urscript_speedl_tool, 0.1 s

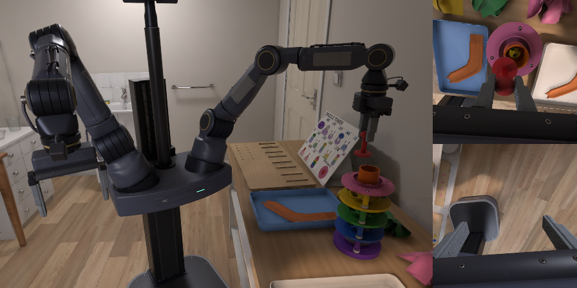R -309 311 525, 0 100 0, -87 0 -50, 110. L 436 271 792, 0 100 0, 10 0 -100, 26. Base. Camera 1410, -1 34 94, 100 3 0

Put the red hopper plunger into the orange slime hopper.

speedl(in_tool([0.003, 0.000, 0.001, 0.00, 0.00, 0.00]), a=5) # right
rq_move(0) # right
speedl(in_tool([0.028, 0.048, 0.110, 0.00, 0.00, 0.00]), a=5) # left
rq_move(254) # left
set_base([0.000, 0.000, 0.00])
